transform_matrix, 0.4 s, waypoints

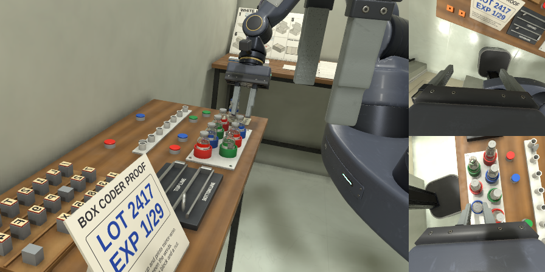R 341 -262 72, 11 47 -87, 97 -26 -2, 26. L 329 292 282, 0 0 -100, 0 -100 0, 110. Camera 425 597 353, 0 -92 -38, -100 -4 9
right matrix: 0.235 0.966 0.108 0.341 0.841 -0.258 0.475 -0.262 0.487 -0.021 -0.873 0.072; gripper: 0.026
left matrix: 1.000 0.000 -0.002 0.329 0.000 -1.000 0.001 0.292 -0.002 -0.001 -1.000 0.282; gripper: 0.110

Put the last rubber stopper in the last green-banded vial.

right matrix: 0.196 0.976 0.093 0.360 0.856 -0.217 0.469 -0.252 0.478 -0.012 -0.878 0.091
left matrix: 1.000 0.000 -0.001 0.328 0.000 -1.000 0.001 0.292 -0.001 -0.001 -1.000 0.283
